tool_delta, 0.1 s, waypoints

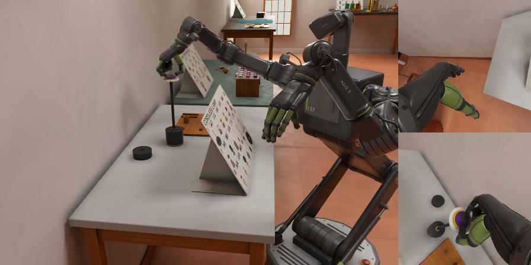R -130 407 1535, 1 100 0, -96 1 -29, 20, tips 17 22 107, 17 71 107, 6 43 67, -10 41 59, -22 41 53. L 212 411 951, 0 100 0, 82 0 57, 96, tips 15 12 123, 21 -106 124, 4 -106 125, -13 -107 122, -28 -104 102. Base. Camera 708, -1 40 92, 100 3 0

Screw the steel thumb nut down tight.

R501504500499500404500t499500499i500501500m500500507r500500505l501499505 L500499501 B500500500
